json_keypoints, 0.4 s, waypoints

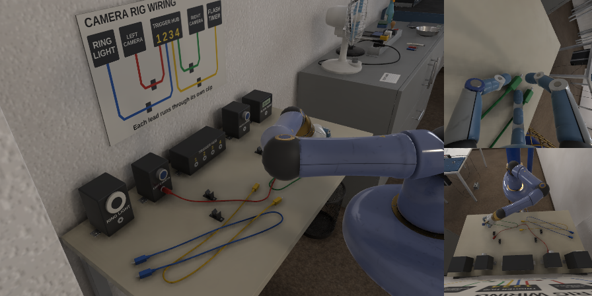R 418 -268 801, -18 -68 -71, -93 -12 35, 30, tips 0 -23 146, 20 11 147, -20 12 147. Base. Camera 72 730 1456, 53 -66 -54, -80 -60 -5
{"arm": {"points": [440.5, -186.1, 886.1, 441.5, -265.1, 792.4, 395.2, -270.9, 810.1], "thumb": [0.0, -22.6, 145.9], "index": [20.0, 11.4, 146.6], "middle": [-20.0, 12.1, 146.7]}, "base": [0.0, 0.0, 0.000]}

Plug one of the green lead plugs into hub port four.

{"arm": {"points": [439.5, -185.3, 881.9, 441.3, -264.5, 788.3, 394.4, -270.5, 806.1], "thumb": [0.0, -24.1, 146.9], "index": [20.1, 11.4, 146.5], "middle": [-20.2, 12.1, 146.6]}, "base": [0.1, 0.0, 0.000]}
